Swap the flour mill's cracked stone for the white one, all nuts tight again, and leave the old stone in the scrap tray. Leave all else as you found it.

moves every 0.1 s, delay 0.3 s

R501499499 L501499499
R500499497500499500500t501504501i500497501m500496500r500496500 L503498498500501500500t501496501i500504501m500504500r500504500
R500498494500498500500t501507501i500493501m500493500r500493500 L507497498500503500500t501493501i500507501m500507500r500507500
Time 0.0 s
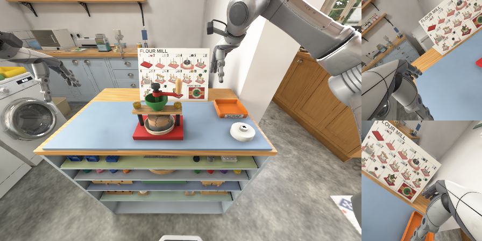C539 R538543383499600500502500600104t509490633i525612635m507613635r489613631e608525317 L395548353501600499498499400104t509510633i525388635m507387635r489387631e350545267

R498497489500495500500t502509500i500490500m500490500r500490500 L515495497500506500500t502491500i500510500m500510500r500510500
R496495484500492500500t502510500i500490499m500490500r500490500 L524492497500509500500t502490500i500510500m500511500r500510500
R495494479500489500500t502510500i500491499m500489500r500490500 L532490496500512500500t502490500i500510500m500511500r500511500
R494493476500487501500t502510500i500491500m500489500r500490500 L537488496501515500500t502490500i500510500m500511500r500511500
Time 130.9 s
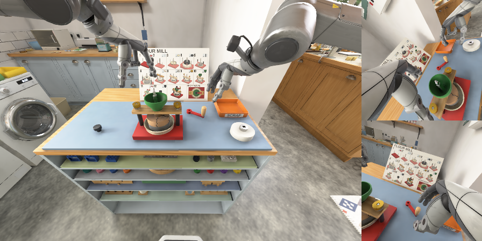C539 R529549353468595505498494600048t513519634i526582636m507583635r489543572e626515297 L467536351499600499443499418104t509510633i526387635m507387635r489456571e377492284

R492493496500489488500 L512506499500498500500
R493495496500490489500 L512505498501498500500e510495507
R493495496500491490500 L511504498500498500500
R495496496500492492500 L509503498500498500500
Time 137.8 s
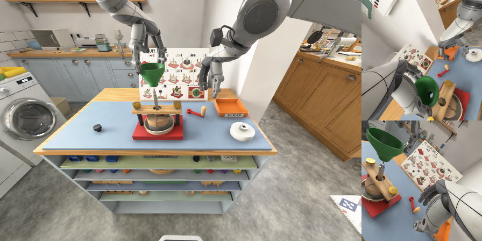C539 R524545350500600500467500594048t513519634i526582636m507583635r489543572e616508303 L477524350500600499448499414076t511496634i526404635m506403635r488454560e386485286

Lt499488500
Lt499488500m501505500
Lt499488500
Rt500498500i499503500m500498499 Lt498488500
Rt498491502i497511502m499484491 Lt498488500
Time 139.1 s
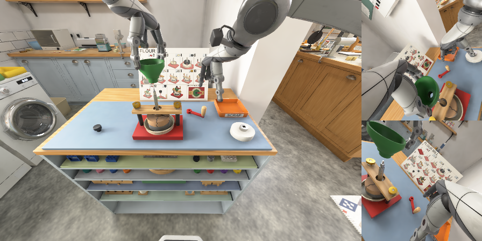C539 R524545350500600500467500594072t509490633i517612634m506547583r489543572e616508303 L477523350500600499448499414076t511496634i526404635m507403636r488454560e386484286

R498500499500501500500t501508501i499490501 L496499500t499488500
R496500499500503500500t502511501i500490500 L490500502t499488500
R492499499500505500500t502511500i500493499 L480500506t499488500e490506495
R488498499500507500500t502510500i500494499 L471501509t499488500
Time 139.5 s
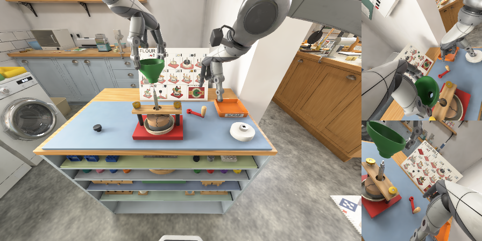C539 R524545350499600499467500595066t509494634i517605636m507547580r489543572e616508304 L477523351499600499448499414076t511496634i526404635m507403636r488454560e386485286

R485499499500509500500t502510500i500492500 L463501511t499488500
R484499499500510500500t502510500i500490500 L459502513t499488500
R484499499501511500500t502511500i500489500 L458501514t499488500e483513491
R484500499500511499500t500501500i500497500 L458502514t499488500
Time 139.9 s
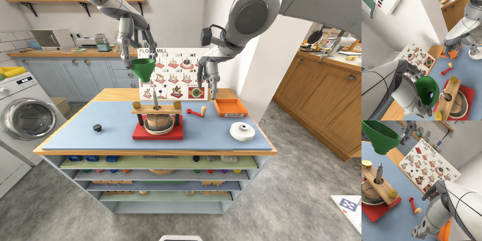C539 R520545350499600499477501597047t512508634i516595635m507547580r489543572e610506306 L466523354500600499448499414076t511496634i526404635m507403636r488454560e380488283

R484500499500511499500t500507499i500492499m500500498r500501498 L458504514t499488500
R485500499500511500500t500499500i500498500m499500500r500500499 L459507515t499488500
R486500499501511500500t500501500i500498500 L462512516t499488500
R488501499501511500500t499500500i500498500m500500501r500500501 L465517517t499488500e491511498
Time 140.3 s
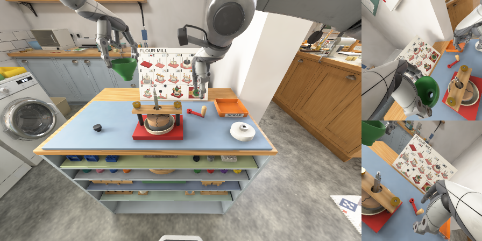C539 R513545350500600499492501600034t513515634i517585635m507547580r489543571e601502310 L448525361500600499448499414076t511496634i526404635m507403636r488454560e373494279

R489502499500511500500t501509499i501490499m501500498r500500499 L468521518t499488500
R490503500500511500500t500501500i499500500m501500500r500500501 L469522519t499488500
R491503500500511500500t500500501 L469524520t499488500
R491502499500511500500i499506501r500500501 L468524520t499488500
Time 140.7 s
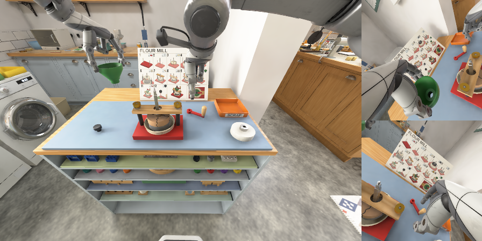C539 R508546350499600500508501600028t513519634i517580635m507547580r489543571e592499313 L433532368500600499448499415076t511496634i526404635m507403636r488454560e369500277

R492502499500511500500t500499500 L469526519t499488500
R492502499501511500500m499500500 L471527519t499488500
R492503499501511500500 L475531517t499488500m500505499e498510506
R492503498500511500500 L480534513t499488500
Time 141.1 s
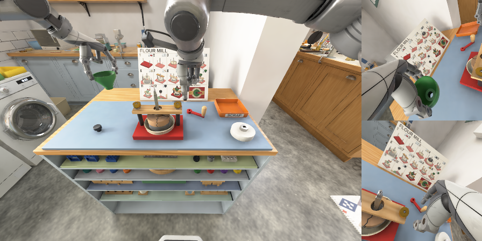C539 R504547350499600499524501597030t513519634i516583636m507547580r489543572e584497315 L420543377500600499448499415076t511496634i526404635m507403636r488454560e366505278

R492503498500510500500e479496502 L488538508t499488500
R492502499500510500500e479491499 L494541504t499488500
R492502498500510500500e480490498 L498539500t499488500
R494501498500509500500 L499534498t499488500
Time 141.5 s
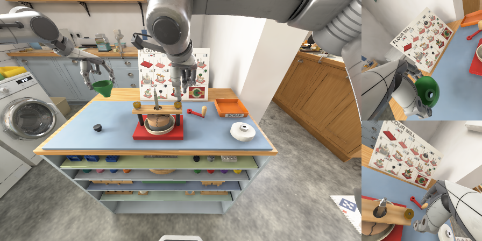C539 R500549350499600500539501592030t513518634i516583636m506547580r489543572e576495316 L411557383500600498448499414076t511496634i526404635m507403635r488454560e365510280

R496501498500506500500e487496499 L501524498t499488500
R499500499500504500500 L502515498t499488500i500506501
L502506499t499488500
Lt499489500
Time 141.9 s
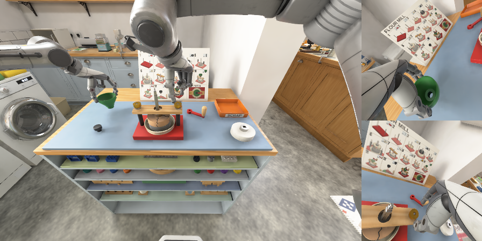C539 R497550350499600500550501587030t513518634i516583636m506547580r489543572e570492315 L410572383500600499448499414076t511496634i526404635m507403635r488454560e363514281

Lt499489500
Lt499488500i499506500
R500500499 Lt499488500
Lt499488500
R501499499 Lt499488500
Lt499488500
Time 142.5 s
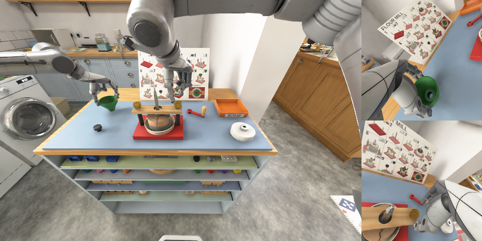C539 R497550350499600500551501586030t513518634i516583636m506547580r489543572e569491315 L410574383500600499448499414076t511496634i526404636m507403635r488454560e363514281

Lt499488500
Lt499488500
L502498499t499488500
Lt499488500
Lt499488500
L501500498t499488500
L501501498t499488500
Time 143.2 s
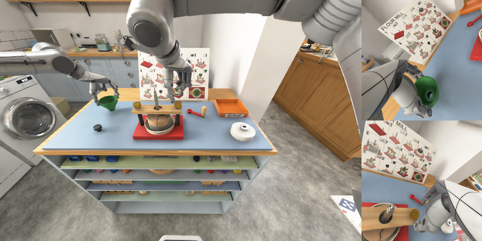C539 R497550350499600500551501586030t513518634i516583636m506547580r489543572e569491315 L410574383500600499448499414076t511496634i526404636m507403635r488454560e363514281

L501503498t499488500
L501503498t499488500
L501503498t499488500
L501503498t499488500
L501503499t499488500
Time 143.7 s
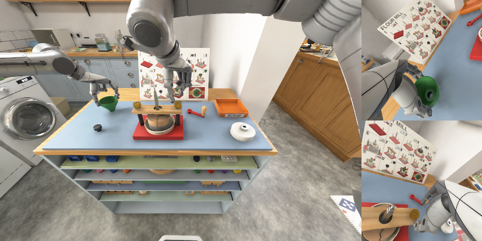C539 R497550350499600500551501586030t513518634i516583636m506547580r489543572e569491315 L410575383500600499448499414076t511496634i526404636m507403635r488454560e363515281

L501504499t499488500
L502504499t499488500
L502498498t499488500
Lt500488500
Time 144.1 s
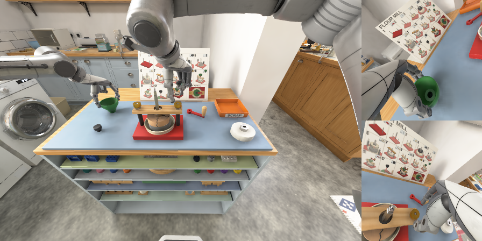C539 R497550350499600500551501586030t513518634i516583636m506547580r489543572e569491315 L410577383500600499448499414076t511496634i526404636m507403635r488454560e363515281

L501498499t500488500
Lt500488500
Lt500488500
Lt500488500
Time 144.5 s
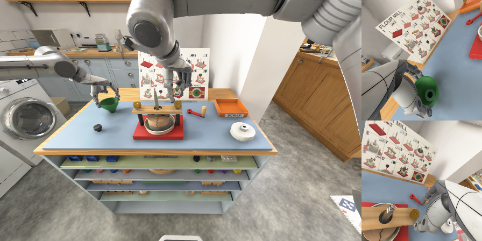C539 R497550350499600500551501586030t513518634i516583636m506547580r489543572e569491315 L410577383500600499448499414076t511496634i526404636m507403635r488454560e363515281

L501499499t500494500i500503500m500502500
Lt500501500i500501500m500501500
Li500499500m500499500
hold
Lt500500501i500498500m500498500
Lt500501500
